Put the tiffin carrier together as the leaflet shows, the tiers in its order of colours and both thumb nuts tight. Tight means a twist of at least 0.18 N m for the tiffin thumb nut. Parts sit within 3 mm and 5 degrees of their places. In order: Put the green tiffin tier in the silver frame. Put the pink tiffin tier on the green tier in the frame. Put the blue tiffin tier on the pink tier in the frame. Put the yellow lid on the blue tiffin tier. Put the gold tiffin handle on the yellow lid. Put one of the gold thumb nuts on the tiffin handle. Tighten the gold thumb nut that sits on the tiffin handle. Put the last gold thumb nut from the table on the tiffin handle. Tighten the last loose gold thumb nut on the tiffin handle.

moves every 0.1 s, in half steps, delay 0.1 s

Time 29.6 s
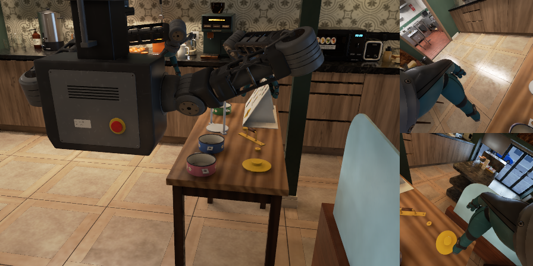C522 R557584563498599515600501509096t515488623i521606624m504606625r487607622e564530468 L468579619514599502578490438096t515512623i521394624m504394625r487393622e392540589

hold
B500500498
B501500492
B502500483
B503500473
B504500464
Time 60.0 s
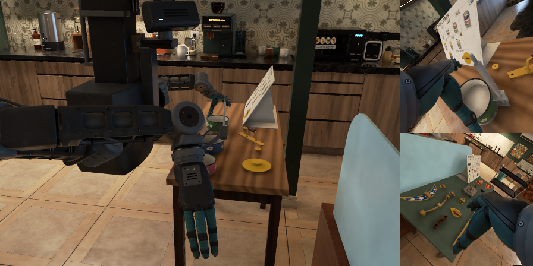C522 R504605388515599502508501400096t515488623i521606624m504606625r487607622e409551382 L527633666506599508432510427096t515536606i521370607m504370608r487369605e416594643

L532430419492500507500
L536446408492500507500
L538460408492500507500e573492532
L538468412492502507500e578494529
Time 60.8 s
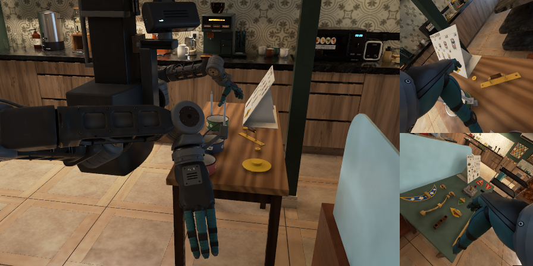C522 R504605388515599502508501400096t515488623i521606624m504606625r487607622e409551382 L539616637500600501432500427096t515536606i521370607m504370608r487369605e439590652

hold
hold
hold
R500490500e500490500 L500490500e498490500
R500474500e500472500 L500472500e498474500
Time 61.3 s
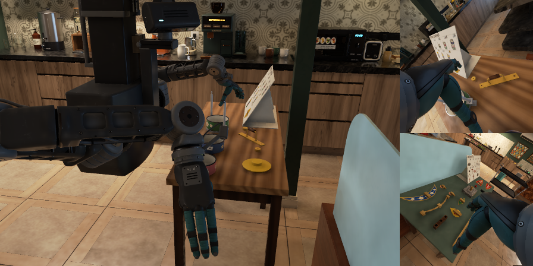C522 R504605388515599502508501400096t515488623i521606624m504606625r487607622e409551382 L539616637500600501432500427096t515536606i521370607m504370608r487369605e439589653

R500456500e500458500 L500456500e500460500
R500452500e500454500 L500454500e500454500
R500458500e500456498 L500458500e498456500
R500472500e500466498 L500472500e498466500
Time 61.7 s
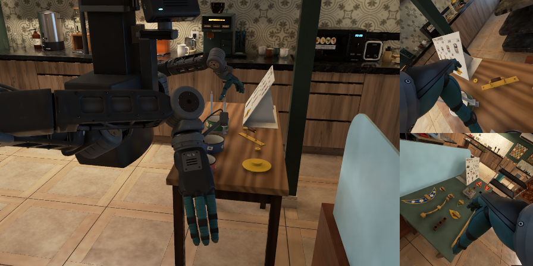C522 R504596388515599502508501400096t515488623i521606624m504606625r487607622e409542382 L539607637500600501432500427096t515536606i521370607m504370608r487369605e439581653

L500488500e498482500
hold
hold
hold
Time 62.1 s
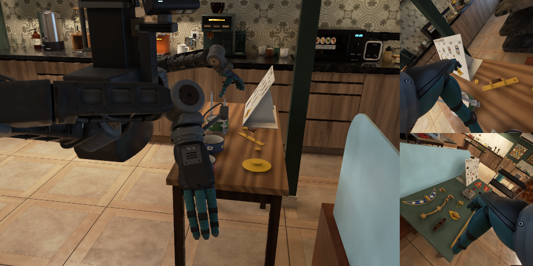C522 R504594388515599502508501400096t515488623i521606624m504606625r487607622e409540382 L539605637500600501432500427096t515536606i521370607m504370608r487369605e439578652

hold
R500498500
B500500504
B500500511
B500500522
B500500532
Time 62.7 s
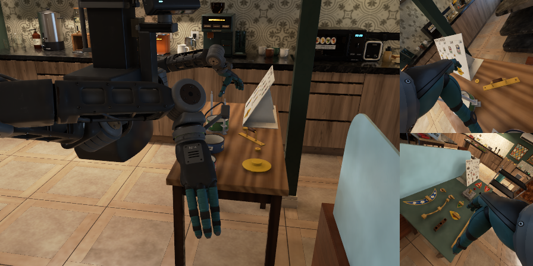C522 R506594389515599503510501401096t515488623i521606624m504606625r487607622e413540381 L537605639500600501433500425096t515536606i521370607m504370608r487369605e435578653

B500500541
B500500550
B500500558
B500500565
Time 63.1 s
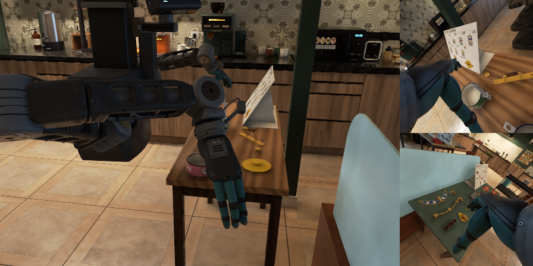C522 R521594399514599504522501403096t515488623i521606624m504606625r487607622e431540379 L520605650500600501443500418096t515536606i521370607m504370608r487369605e416578651

B500500571
B500500577
B500500582
B500500585
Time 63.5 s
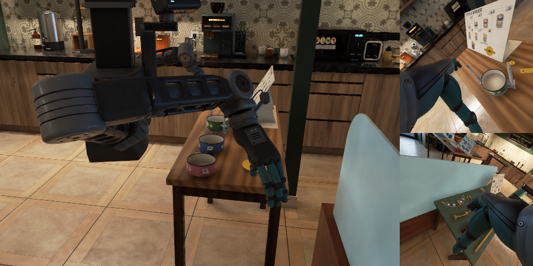C522 R543594419513599507542501409096t515488623i521606624m504606625r487607622e459540381 L491605665500600500461500408096t515536606i521370607m504370608r487369605e388578644

B500500587
B500500587
B500500587
B500500585
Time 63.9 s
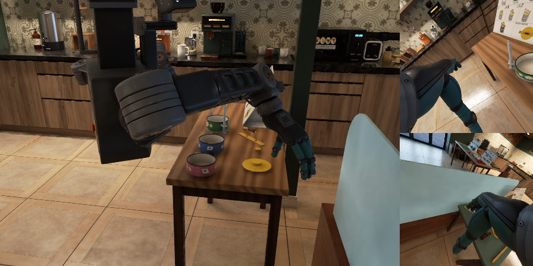C522 R565594452510599510565501424096t515488623i521606624m504606625r487607622e491540391 L448605674500600500488500401096t515536606i521370607m504370608r487369605e357578628

B500500582
B500500578
B500500573
B500500566
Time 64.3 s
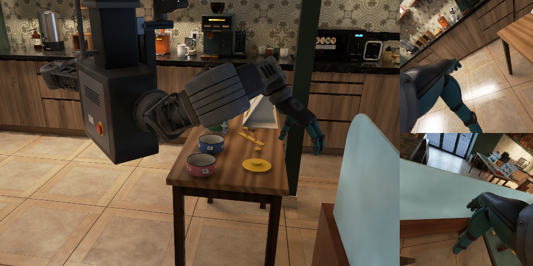C522 R574594478508599512579501438096t515488623i521606624m504606625r487607622e517540407 L416605673500600500507500400096t515536606i521370607m504370608r487369605e334578608

B500500559
B500500551
B500500543
B500500533
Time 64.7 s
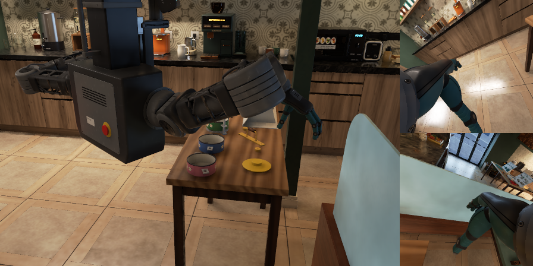C522 R578594501506599513588501452096t515488623i521606624m504606625r487607622e532540420 L390605668500600500523500403096t515536606i521370607m504370608r487369605e321578592

B500500524
B500500514
hold
hold
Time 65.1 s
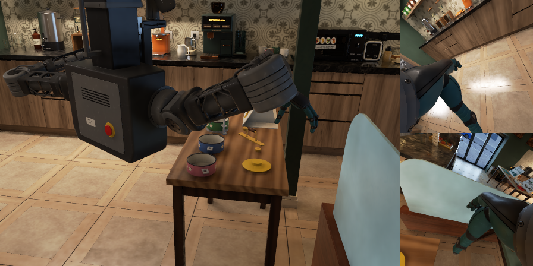C522 R579594510505599514590501457096t515488623i521606624m504606625r487607622e536540425 L381605665500600500529500404096t515536606i521370607m504370608r487369605e317578586

hold
hold
hold
L526498495500504500500
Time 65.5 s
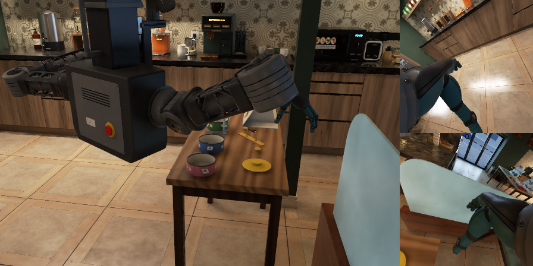C522 R579594510505599514590501457096t515488623i521606624m504606625r487607622e536540424 L381605665499600500529500404096t515536606i521370607m504370608r487369605e317578587

L555496492500508500500
L587496486500514500500
L602498483500518498500
L611500479500522498500
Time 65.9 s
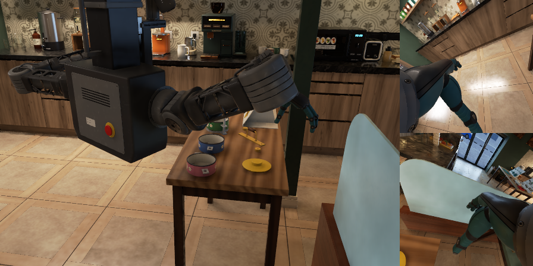C522 R579594510505599514590501457096t515488623i521606624m504606625r487607622e536540424 L399604662500600500519500402096t515536606i521370607m504370608r487369605e321576597

L613500478500524498500
L616502474500526498500
L619504473500526498500
L617502472500526498500
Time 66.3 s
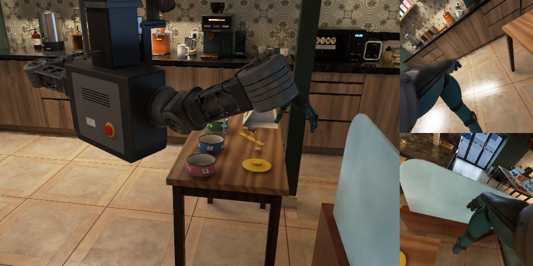C522 R579594510505599514590501457096t515488623i521606624m504606625r487607622e536540425 L419605657501600501504501400096t515536606i521370607m504370608r487369605e332574613

L614500474500526498500
L608498472500528498500
L606500466500530498500
L605502457500530498500e574488553
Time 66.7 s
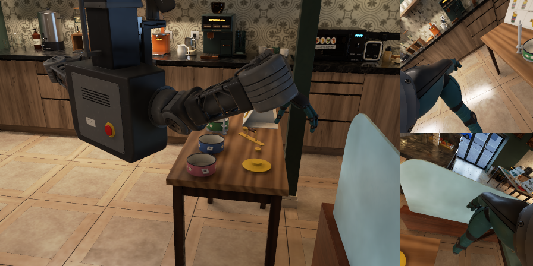C522 R579594510505599514590501457096t515488623i521606624m504606625r487607622e536540425 L442605651502600501484501401096t515536606i521370607m504370608r487369605e346573627

L605504449500530498500
L601502440500530498500
L595504431500530498500
L588500425501532496500e579492532
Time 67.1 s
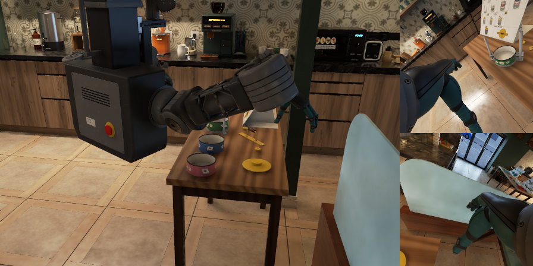C522 R579594510505599514590501457096t515488623i521606624m504606625r487607622e536540424 L465605637503600501461502408096t515536606i521370607m504370608r487369605e364571637

L583500422501532496500e580490526
L578502417502532498500e581488524
L573504409502532498500
L569504407500532498500
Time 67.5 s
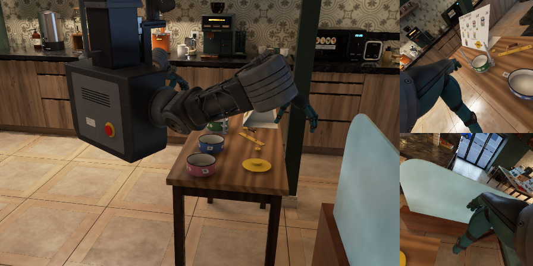C522 R579594510505599514590501457096t515488623i521606624m504606625r487607622e536540424 L479606622504600502444504417096t515536606i521370607m504370608r487369605e381569642

L562504405500532498500
L552504403500530498500
L543504397500530498500e582492499
L536508391500530498500e583486494
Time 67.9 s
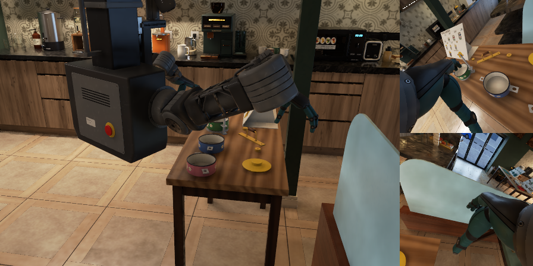C522 R579594510505599514590501457096t515488623i521606624m504606625r487607622e536540425 L489607602505600501427505431096t515536606i521370607m504370608r487369605e398569643

L535510387502530498500
L529516384502530498500
L527518383500528498500
L525528387500528498500
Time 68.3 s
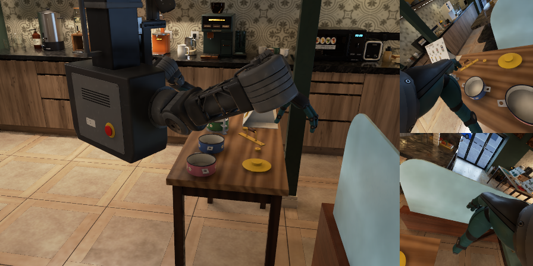C522 R579594510505599514590501457096t515488623i521606624m504606625r487607622e536540424 L496609579506600502415506448096t515536606i521370607m504370608r487369605e417567640

L522538390500526498500
L518556399502526498500e586516463
L515572411502524500500e572526469
L513588433500524500500e551540474
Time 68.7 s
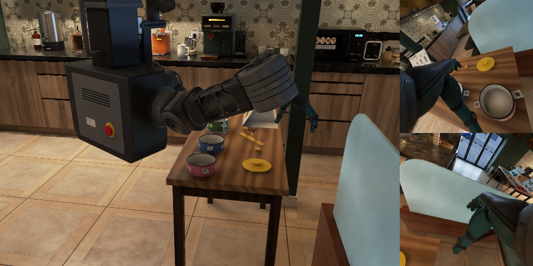C522 R579594510505599514590501457096t515488623i521606624m504606625r487607622e536540424 L500622557507600502406507466096t515536606i521370607m504370608r487369605e435571633

Re498498500 L510598453500522498500e531548482
L506602475500520498500e512546490
L501596486500516498500
L499570494500510500500
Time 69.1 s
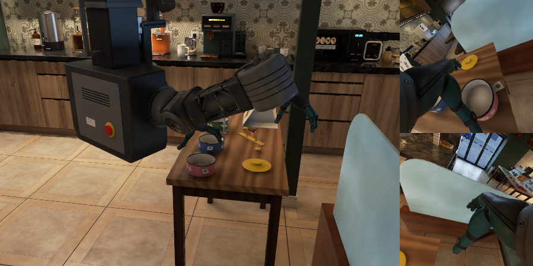C522 R579594510505599514590501457096t515488623i521606624m504606625r487607622e536540425 L501642551508600502403508479096t515536606i521370607m504370608r487369605e439580630

L498546498
L500522500
hold
hold
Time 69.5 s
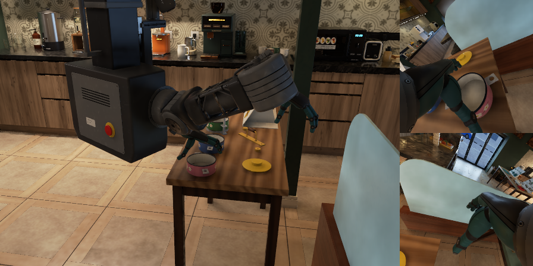C522 R579594510505599514590501457096t515488623i521606624m504606625r487607622e536540424 L501646551508600502403508479096t515536606i521370607m504370608r487369605e439584630

hold
L495514505500504500500
L492530507500506500500
L492536507
L497528503500502500500e496510501
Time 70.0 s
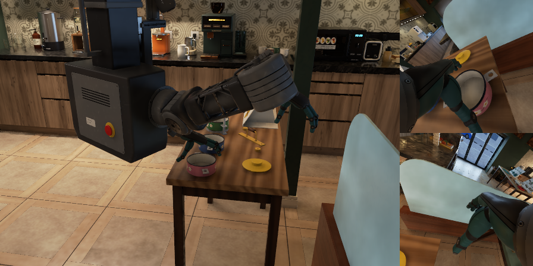C522 R579594510505599514590501457096t515488623i521606624m504606625r487607622e536540424 L500651552508600502402508482096t515536606i521370607m504370608r487369605e437586631

L500516502e500500500
L500506500
hold
hold
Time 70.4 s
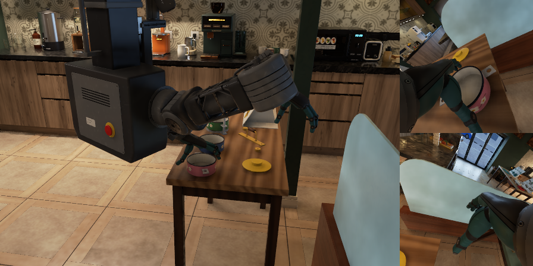C522 R579594510505599514590501457096t515488623i521606624m504606625r487607622e536540424 L500653552508600502402508482096t515536606i521370607m504370608r487369605e438586630

hold
Lt500492507i500512510m500512510r500512510
Lt500488510
Li500513510m500512510r500513510
Lt500492506i500499499m500497498r500513508
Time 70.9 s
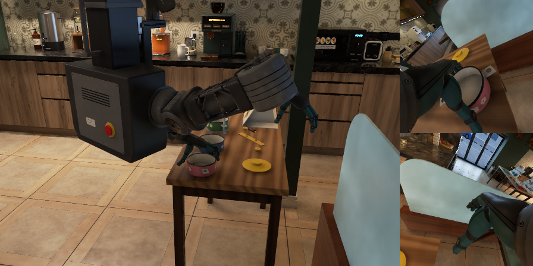C522 R579594510505599514590501457096t515488623i521606624m504606625r487607622e536540424 L500653552508600502402508482096t515527614i521380615m504380617r487381614e438586630

Lt500498502i500503501m500500499r500505503
Lt500500499i499506503m500502500
Lt500495501i499510505m500506503
Lt500494502i499509504m500505502r500501500
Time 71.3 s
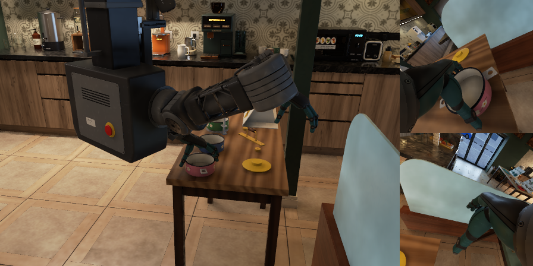C522 R579594510505599514590501457096t515488623i521606624m504606625r487607622e536540424 L500653552508600502402508482096t515525616i521382617m504381617r487386618e438586630

Lt500492504i500511505m500507504r500503501
L500500500t500491504i500510505m500506503
Lt500491504i500510505m500506503r500501501
L498502502500500500500t501490503i500511504m500506502r500501500
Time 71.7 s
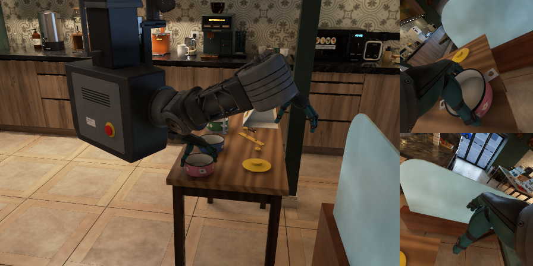C522 R579594510505599514590501457096t515488623i521606624m504606625r487607622e536540424 L500652552508600502402508482096t515519619i521387620m504387621r487388618e438586630

L496502501t501490503i499512505m500506503r500501500
Li499513505r500501501
L498492500r500499500
L500476500r501500500
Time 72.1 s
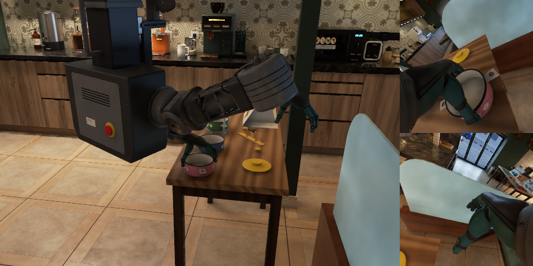C522 R579594510505599514590501457096t515488623i521606624m504606625r487607622e536540424 L500652553508600502402509482096t516517619i521387620m504388622r487389619e437586631

L500464500t498492502r500502501
L500462500
L498474500
L498486500
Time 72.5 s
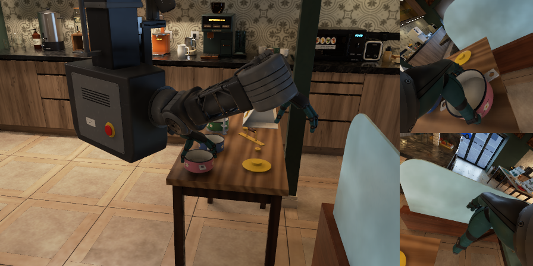C522 R579594510505599514590501457096t515488623i521606624m504606625r487607622e536540424 L500645553508600502402508482096t516517620i521387620m504388622r487390620e437583631

hold
hold
hold
L504484521
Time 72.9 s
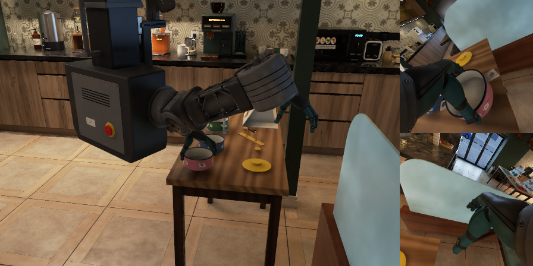C522 R579594510505599514590501457096t515488623i521606624m504606625r487607622e536540424 L499645552508600502402508482096t516517620i521387620m504388623r487390620e437583631

L509466545500498500500e462468524
L513444572500496500500e442452532
L516434587500496500500e427446533
Re502502500 L516432594500496500500e419450532
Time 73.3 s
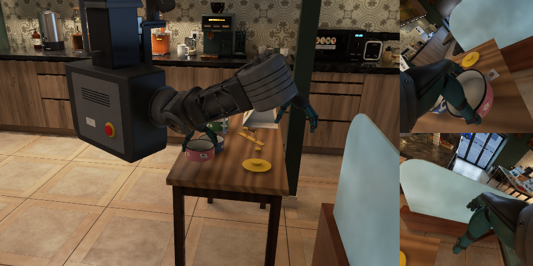C522 R579594510505599514590501457096t515488623i521606624m504606625r487607622e536540424 L502634567508600502402508480096t516517620i521387620m504388623r487390620e426575637

L516434598500494500500e418456527
L515438600500494500500e422464520
L519436602500494498500e430464511
L520440605502494498500t497493502i499514505m501506501r500502501
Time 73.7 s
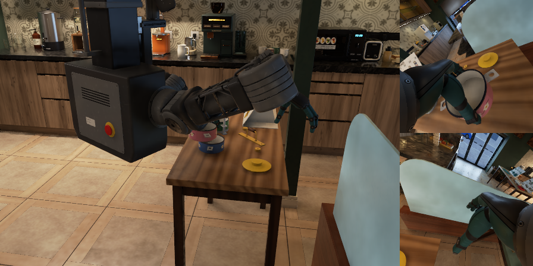C522 R579594510505599514590501457096t515488623i521606624m504606625r487607622e536540424 L506621588509600502403509476096t516517620i521387620m504388623r487390620e411567641

L520440605502492500500
L520442607500492500500
L520446607500492500500
L520452607500494498500e469484499
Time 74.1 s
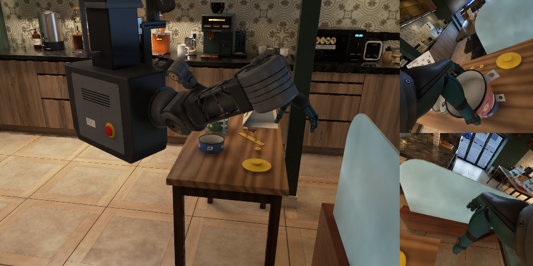C522 R579594510505599514590501457096t515488623i521606624m504606625r487607622e536540424 L509610609508600503405508471096t515518620i521387621m504389623r487391620e401563642

L522458605502494498500
L523462609502494498500
L525466612500492500500t499492502i499513504m500505501r500503501
L526470614500492500500
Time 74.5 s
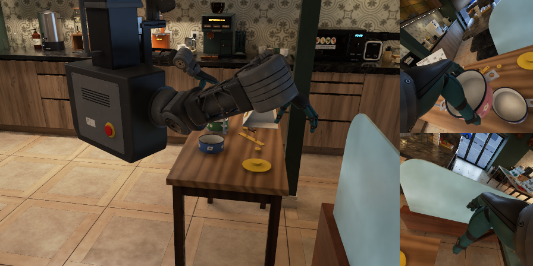C522 R579594510505599514590501457096t515488623i521606624m504606625r487607622e536540424 L514604629508600503406509468096t515518620i521387621m504389623r487391620e398562642

L526474614500494500500e515496499
L528478615500494498500e521496498
L528480615502494498500e529500498
L529490611502494498500e537508498
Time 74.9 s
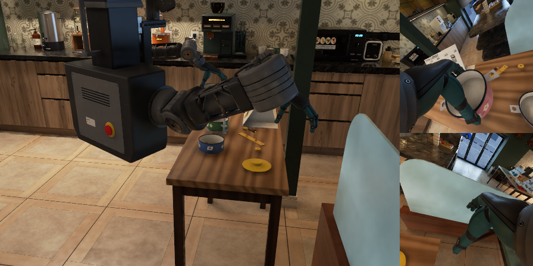C522 R579594510505599514590501457096t515488623i521606624m504606625r487607622e536540424 L519599652508600504407509464096t515518620i521387621m504389623r487392621e402562642

L529502602502494498500e542508497
L523538581
L517568555500496500500t499493501r501504501
L507570526
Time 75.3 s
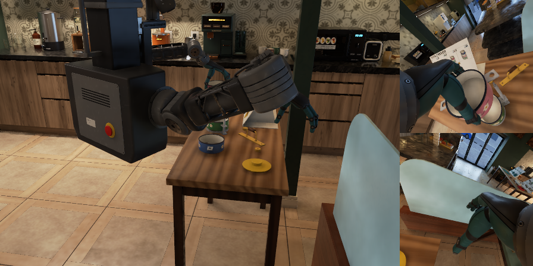C522 R579594510505599514590501457096t515488623i521606624m504606625r487607622e536540424 L524608670508600504408509461096t515518619i521388621m504389623r487392621e409566641

L501546506
L498520502
hold
hold
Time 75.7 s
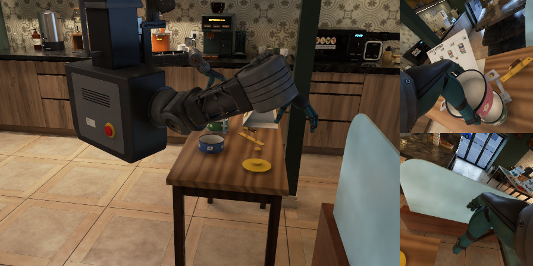C522 R579594510505599514590501457096t515488623i521606624m504606625r487607622e536540424 L524612670508600504409509461096t516518619i521388621m504389623r487392621e409569642

hold
L505502495500500498500
L510504494
L510512494
L504518499
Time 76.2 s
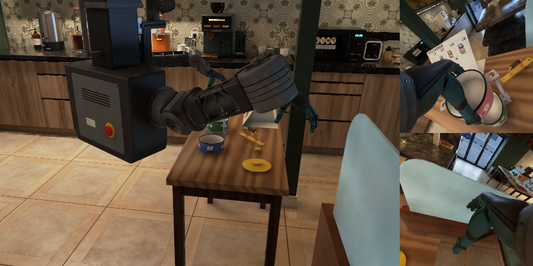C522 R579594510505599514590501457096t515488623i521606624m504606625r487607622e536540424 L526613669509599504409510461096t516518619i521388621m504389623r487392621e410569642

hold
L500504502
hold
hold
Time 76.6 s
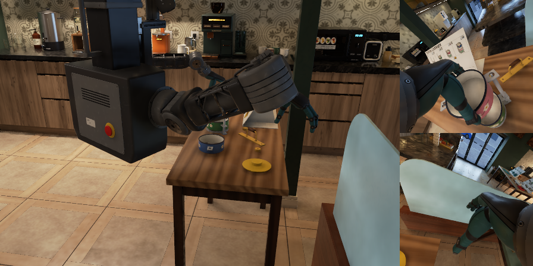C522 R579594510505599514590501457096t515488623i521606624m504606625r487607622e536540424 L526615669509599504409510461096t516518619i521388621m504389623r487392621e410570642

L500500500t498493502i498511504r501504502
L498504500
L496508499
L496514501498502500500m501504500r501506502
L498516502
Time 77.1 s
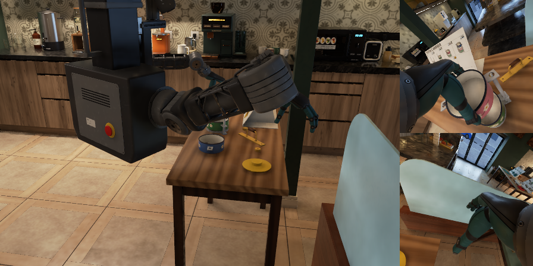C522 R579594510505599514590501457096t515488623i521606624m504606625r487607622e536540424 L525617669509599504409510461096t516519619i521388621m504389623r487393622e409571642

L500512500
hold
L500500500
hold
